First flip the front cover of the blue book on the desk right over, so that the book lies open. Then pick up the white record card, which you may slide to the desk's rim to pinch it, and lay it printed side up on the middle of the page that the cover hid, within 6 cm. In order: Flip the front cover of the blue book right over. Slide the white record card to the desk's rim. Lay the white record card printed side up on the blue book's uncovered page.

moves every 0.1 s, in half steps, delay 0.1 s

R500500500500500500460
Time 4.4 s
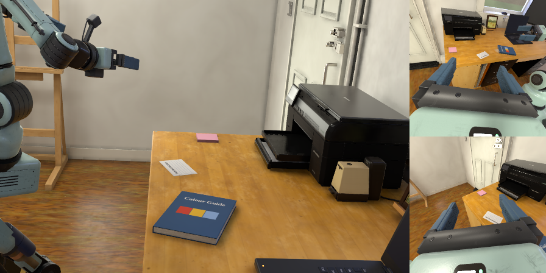C518 R449562588545524586589489456094e367510570 L382553674589535472470501405094e275519641

R508504497498500500460
R516512489496500501460
R537528477490500502460
R557544465486500501460
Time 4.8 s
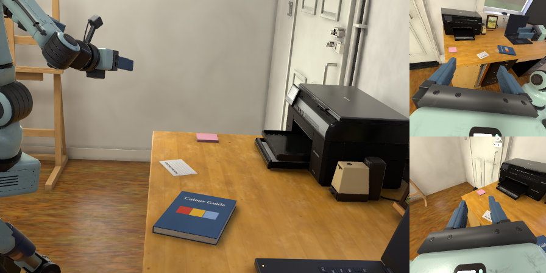C518 R451563587545526585589488456033e368510570 L382553674589535472470501405094e275519641

R575556454480500502482
R586566446476500502500
R593570441474500503500
R595574440474500503500
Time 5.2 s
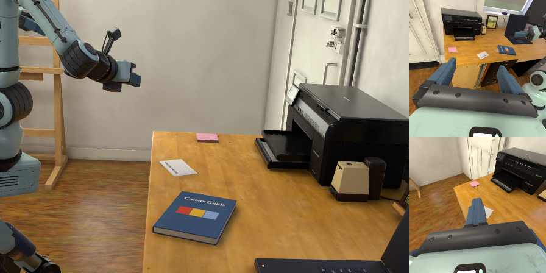C518 R466575578545538581590484459000e387511564 L382553674589535472470501405094e275519641

R597574438474500503500
R597574438474502503500
R597572438474502503500
R597572438474502501500
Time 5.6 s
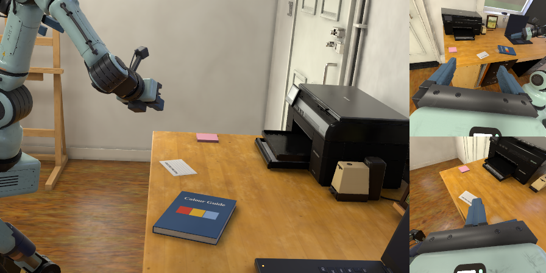C518 R482587567544551575590479461000e406516560 L382553674589535472470501405094e275519641

R597572438474500501500
R597572438474500503500
R596572436474502503500
R596570436472502503500
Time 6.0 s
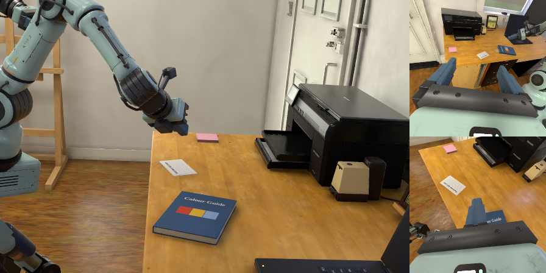C518 R497598558542561567591475465000e419523558 L382553674589535472470501405094e275519641

R596570436472502501500
R596570436474502501500
R596572436474502501500
R598570436474502501500
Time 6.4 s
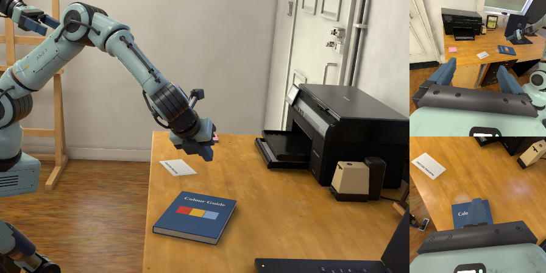C518 R515612546541572555591471470000e437539554 L382553674589535472470501405094e275519641

R595568438474502503500
R587562442476502502500
R572552450480502502500
R554538462486500501500
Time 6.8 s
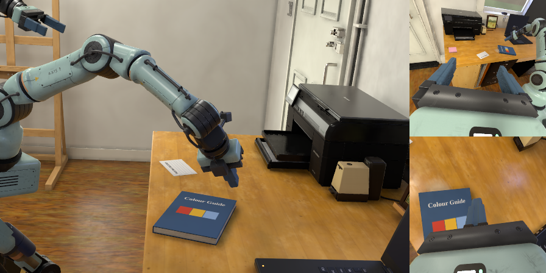C518 R529622537540580546591469474000e445552552 L382554674589535472470501405094e275519641

R534522476492500499500
hold
R505502495498502498500
R502500500
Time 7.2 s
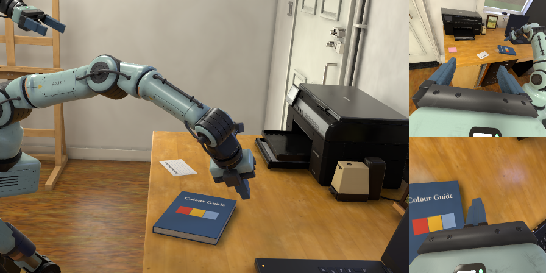C518 R535626533540582542592468476000e449563548 L382553674589535472470501405094e275519641

hold
hold
R498508502501500504500
R496518503502500510500
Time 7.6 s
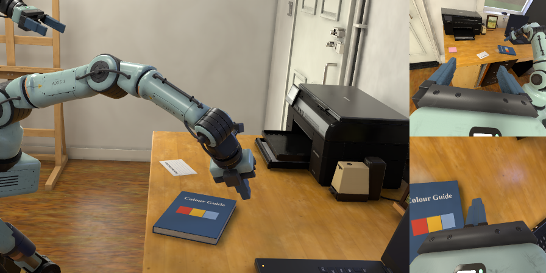C518 R535627533540582541591468475000e449563549 L382553674589535472470501405094e275519641

R493534505505500517500
R489548506506500523500
R485560509506500523500
R485564507505500517500
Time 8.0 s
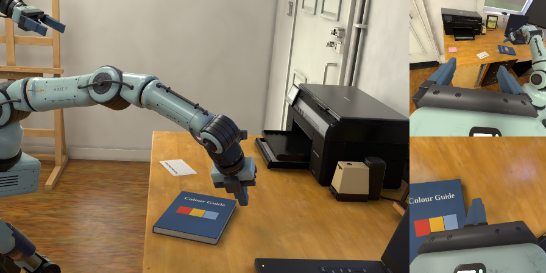C518 R533634534530585544595480474000e452573546 L382554674589535472470501405094e275519641

R485552507
R485536505
R483518505500500502500
R483506505
